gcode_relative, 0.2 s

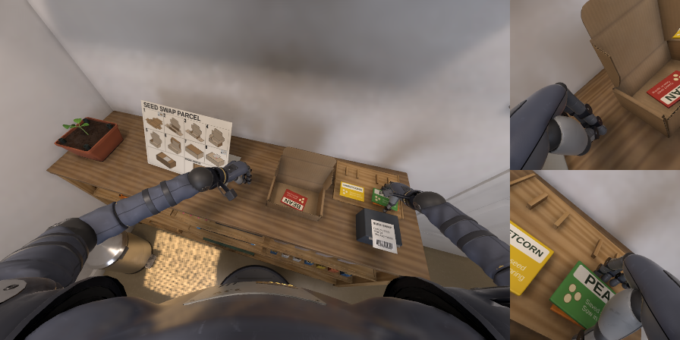R 447 -552 845, 0 -2 -100, 95 -32 1, 85, tips 15 -3 125, 21 97 126, 4 97 125, -13 97 122, -27 96 106. L 481 29 937, 8 -29 -95, -76 60 -25, 0, tips 12 -50 121, 21 -47 124, 5 -53 125, -13 -50 121, -28 -53 109. Base. Head 0 56. Camera 121 0 1549, 56 0 -83, 0 -100 0

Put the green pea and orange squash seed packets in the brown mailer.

T1 G91 G1 X0.7 Y0.2 Z0.5 A0.0 B0.0 C0.0 S82.3
T1 M100 (index) -1.1 1.4 0.1
